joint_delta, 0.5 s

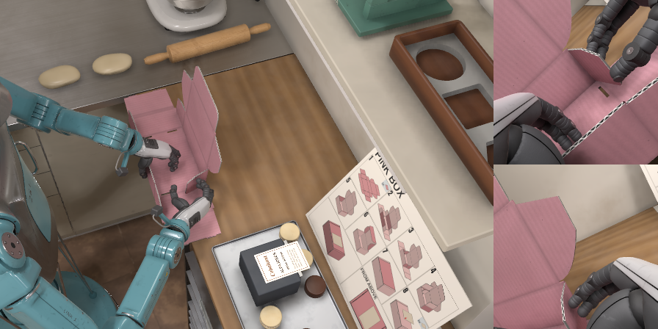R joints 31 38 -56 100 37 -12 88, 487 -31 969, 6 95 -31, 100 -8 -6, 50, tips 15 14 125, 21 79 125, 4 79 125. L joints 28 14 -47 114 0 -95 48, 440 68 927, 0 0 -100, -100 0 0, 61, tips 15 -7 124, 20 -83 125, 4 -82 125. Torso joints 380. Base. Camera 242 -851 2353, 25 50 -83, 93 -37 6

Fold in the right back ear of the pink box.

R478441533505457449498499t500500500i500498500m500500500 L500499500490506501498498t500498500i501501500m500501501 B500500500
